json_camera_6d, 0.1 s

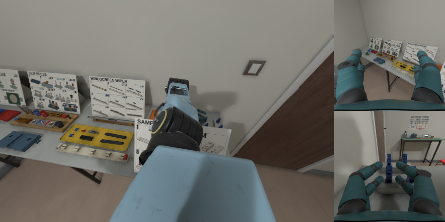R 254 45 771, 99 15 -3, -13 69 -72, 26, tips 19 -21 131, 19 21 131, -19 22 131, -19 -22 131. L -421 193 -22, -48 -56 68, 88 -28 38, 112, tips 19 66 131, 19 -66 131, -19 -66 131, -19 66 131. Base. Head -80 44. Camera 641, 0 -72 -70
{"right": {"position": [0.254, 0.045, 0.771], "rotation": [0.090, -0.710, -0.698, -0.128, 0.687, -0.715], "gripper": 0.026, "thumb": [0.019, -0.021, 0.131], "index": [0.019, 0.021, 0.131], "middle": [-0.019, 0.022, 0.131], "ring": [-0.019, -0.022, 0.131]}, "left": {"position": [-0.421, 0.193, -0.022], "rotation": [0.020, -0.781, -0.625, 0.878, -0.285, 0.384], "gripper": 0.112, "thumb": [0.019, 0.066, 0.131], "index": [0.019, -0.066, 0.131], "middle": [-0.019, -0.066, 0.131], "ring": [-0.019, 0.066, 0.131]}, "base": [0.000, 0.000, 0.000], "head": [-1.394, 0.769]}

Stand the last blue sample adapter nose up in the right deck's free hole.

{"right": {"position": [0.248, 0.015, 0.744], "rotation": [0.236, -0.678, -0.697, -0.127, 0.689, -0.713], "gripper": 0.026, "thumb": [0.019, -0.021, 0.131], "index": [0.019, 0.021, 0.131], "middle": [-0.019, 0.022, 0.131], "ring": [-0.019, -0.022, 0.131]}, "left": {"position": [-0.422, 0.193, -0.021], "rotation": [0.020, -0.781, -0.625, 0.878, -0.285, 0.384], "gripper": 0.112, "thumb": [0.019, 0.066, 0.131], "index": [0.019, -0.066, 0.131], "middle": [-0.019, -0.066, 0.131], "ring": [-0.019, 0.066, 0.131]}, "base": [0.000, 0.000, 0.000], "head": [-1.393, 0.769]}
